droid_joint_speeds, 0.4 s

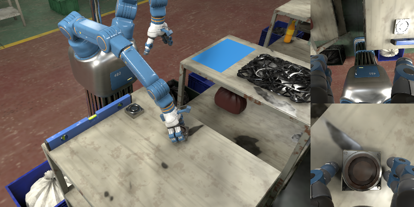R joints -3 76 -16 44 13 35 45, 740 -135 27, 44 19 -88, 54 -84 9, 82, tips 0 -53 116, 15 52 118, -15 52 118. L joints -33 30 -8 96 -15 65 123, 446 20 266, 0 0 -100, 0 -100 0, 115, tips 0 72 116, 15 -71 117, -15 -71 117. Torso joints 430. Camera 1215 -757 832, -54 54 -64, 70 71 0

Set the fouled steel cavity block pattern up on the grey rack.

[0.00, 0.00, 0.00, 0.01, 0.00, -0.01, 0.00, 0.56, 0.000, 0.025, -0.002, 0.000, -0.022, -0.002, 0.000, -0.024, 0.001, 0.00, 0.00, 0.00, 0.00, 0.00, 0.00, 0.00, 0.00, 0.000, 0.000, 0.000, 0.000, 0.000, 0.000, 0.000, 0.000, 0.000, 0.000]
